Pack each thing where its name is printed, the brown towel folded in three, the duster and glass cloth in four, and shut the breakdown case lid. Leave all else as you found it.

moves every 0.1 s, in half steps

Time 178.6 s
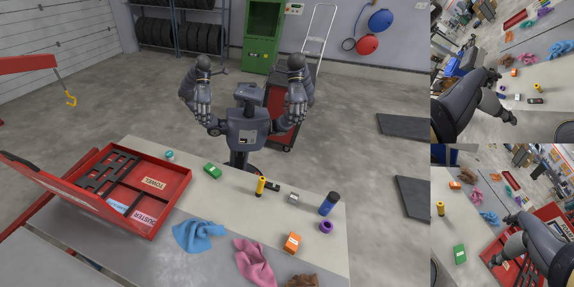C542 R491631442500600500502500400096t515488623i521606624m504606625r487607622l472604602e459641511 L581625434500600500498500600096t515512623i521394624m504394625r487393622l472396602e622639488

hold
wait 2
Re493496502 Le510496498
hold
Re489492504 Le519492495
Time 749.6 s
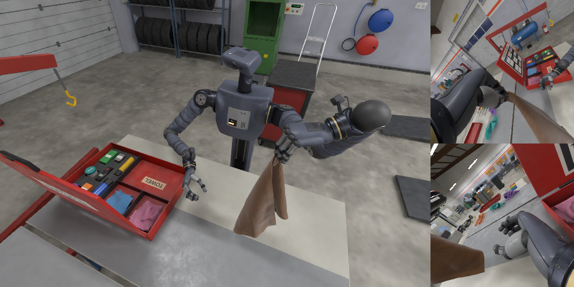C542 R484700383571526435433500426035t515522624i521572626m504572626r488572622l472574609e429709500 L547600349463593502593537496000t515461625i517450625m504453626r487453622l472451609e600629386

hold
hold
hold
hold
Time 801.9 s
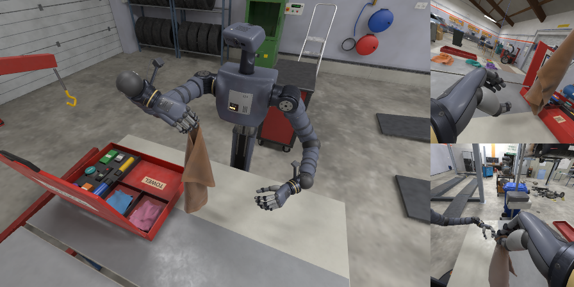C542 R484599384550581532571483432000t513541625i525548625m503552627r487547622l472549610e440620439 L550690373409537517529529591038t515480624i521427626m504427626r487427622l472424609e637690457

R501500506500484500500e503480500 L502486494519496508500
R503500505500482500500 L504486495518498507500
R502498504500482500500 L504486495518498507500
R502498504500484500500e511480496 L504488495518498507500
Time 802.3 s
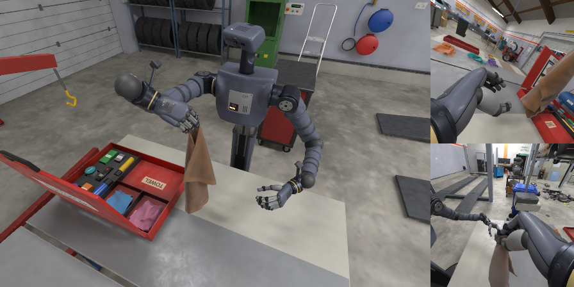C542 R484599385545581538580483442000t512541625i525548625m503552627r487547622l472549610e442616438 L550686372406529520525517595038t515480624i521427626m504427626r487427622l472424609e639688455

R502500504500484500500 L504488495517498508500
R501500506500482500500e511478499 L504486495517496508500
R502500507500482500500 L501486496515496507500
R501498506500484500500 L503490497513498506500
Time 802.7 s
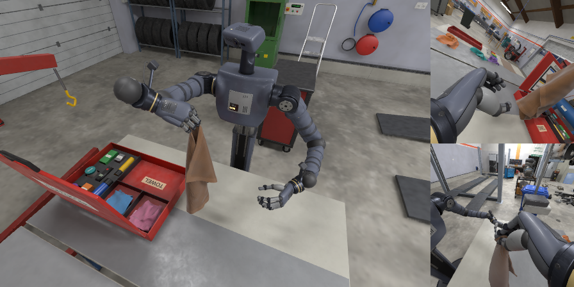C542 R484599386540581543586483451000t512541625i525548625m503552627r487547622l472549610e444611438 L551684371405523520523508597038t515480624i521427626m504427626r487427622l472424609e641687454

R502500504500486500500e512478494 L503492497512500504500
R503500503500488500500 L501494498509500502500
R500498503500490500500e507478501 L500496500504498501500
Re502486504 L500498500502498501500
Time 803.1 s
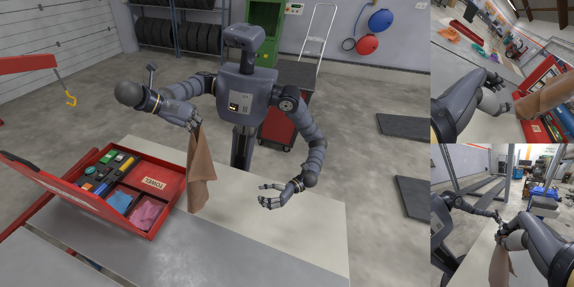C542 R484599387535580548591483461000t512541625i525548625m503552627r487547622l472549610e447607437 L551682371404518521522500598038t515480624i521427626m504427626r487427622l472424609e642685453

L500498500502500501500
hold
hold
R500500500
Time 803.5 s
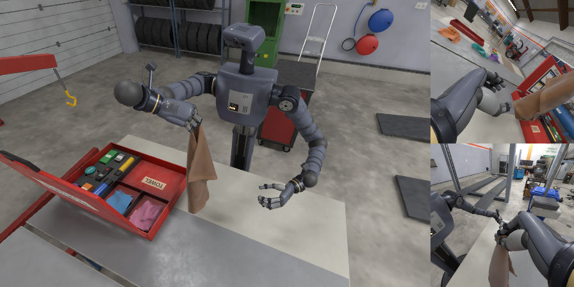C542 R484599387535581548591483462000t512541625i525548625m503552627r487547622l472549610e447607437 L551682371404517521522500598038t515480624i521427626m504427626r487427622l472424609e642685453

hold
hold
hold
hold
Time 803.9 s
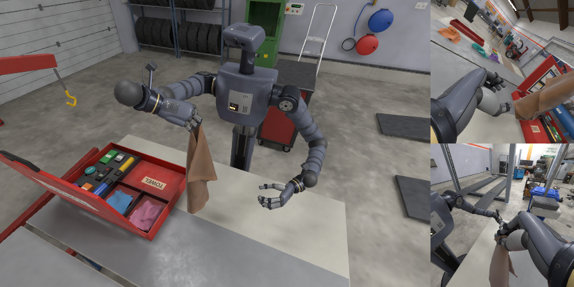C542 R484599387535581548591483462000t512541625i525548625m503552627r487547622l472549610e447607437 L551682371404517521522500598038t515480624i521427626m504427626r487427622l472424609e642685453

hold
hold
hold
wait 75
R500500500497500500500
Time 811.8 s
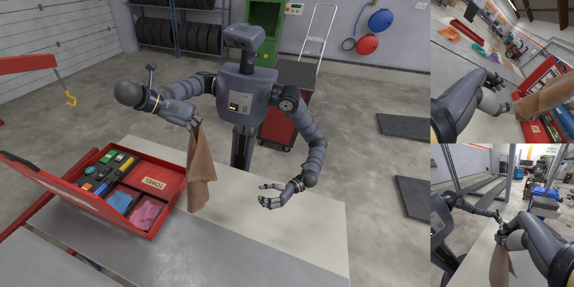C542 R484599387535581547591483462000t512540625i525548625m503552627r487547622l472549610e447607437 L551682371404517521522500598038t515480624i521427626m504427626r487427622l472424609e642685453

R500498500495500503500e495494506
R500498500491500505500e488490511
R502498501485502506500
R503498500482504506500e475492515
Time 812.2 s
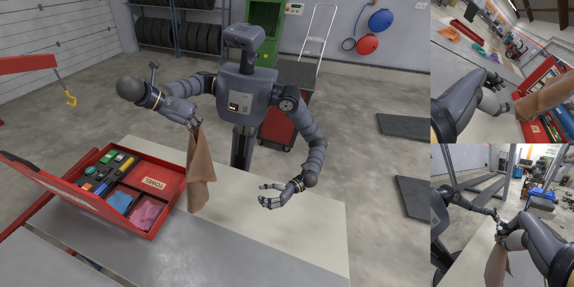C542 R484599387533586540591483462000t512540625i525548625m503552627r487547622l472549610e444606439 L551682371404517521522500598038t515480624i521427626m504427626r487427622l472424609e642685453

R501498498481504508500
R500496500480504509500
R501498498478504508500e476496517
R501498498478504508500
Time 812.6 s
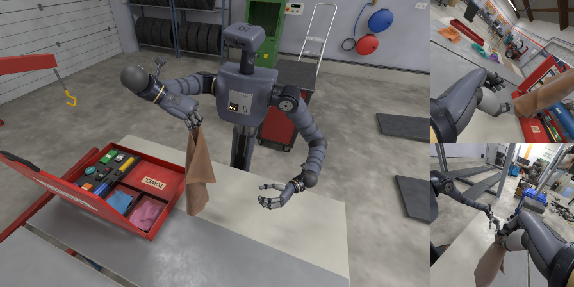C542 R484599386527593525591483462000t512540625i525547625m503552627r487547622l472549610e439604443 L551682371404517521522500598038t515480624i521427626m504427626r487427622l472424609e642685453

R501498498478504508500
R501498498478504508500
R503498500481504508500
R503498500481504508500
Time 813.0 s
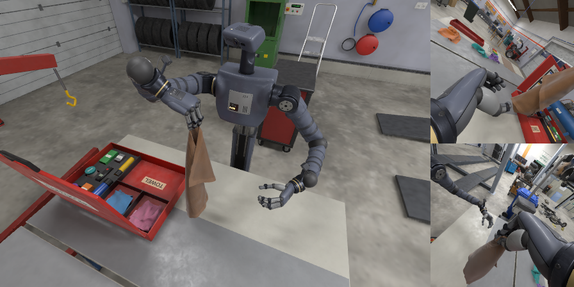C542 R485599385522597510591483462000t512540625i525547625m503552627r487547622l472549610e435604446 L551682371404517521522500598038t515480624i521427626m504427626r487427622l472424609e642685453

R501498498478504508500
R501500498478504508500
R503500500478504508500
R500500500480504509500
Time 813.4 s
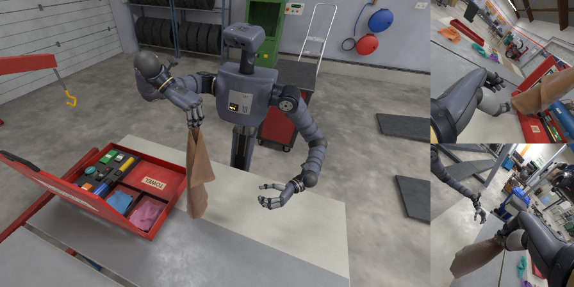C542 R485599384516599493591483462000t512540625i525547625m503552627r487547622l472549610e431605449 L551682371404517521522500598038t515480624i521427626m504427626r487427622l472424609e642685453

R501500498480504509500
R501500498478504508500
R503500500478504508500
R503500500481504508500
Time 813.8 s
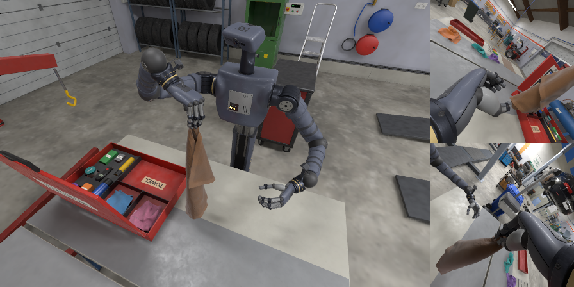C542 R485599383508597477591483462000t512540625i525547625m503552627r487547622l472549610e428607452 L551682371404517521522500598038t515480624i521427626m504427626r487427622l472424609e642685453

R503498500485502506500
R500498500489502504500
R500500500493502502500
hold
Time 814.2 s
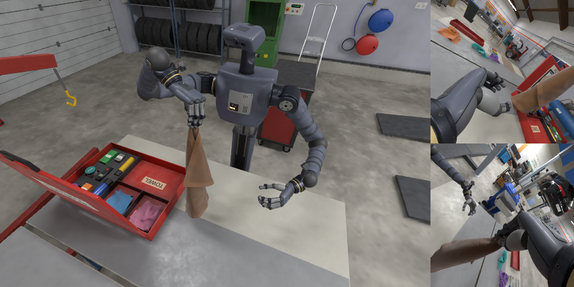C542 R485599382505595470591483462000t512540625i525547625m503552627r487547622l472549610e426607453 L551682371404517521522500598038t515480624i521427626m504427626r487427622l472424609e642685453

hold
hold
hold
hold
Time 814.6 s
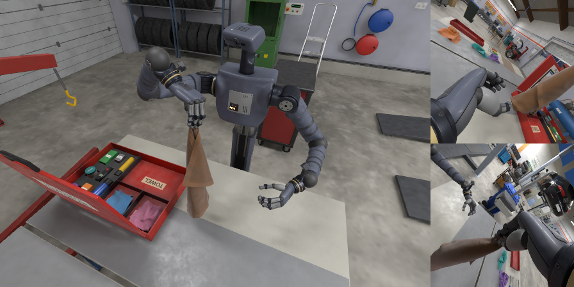C542 R485599382506595470591483462000t512540625i525547625m503552627r487547622l472549610e426607453 L551682371404517521522500598038t515480624i521427626m504427626r487427622l472424609e642685453

hold
hold
hold
hold
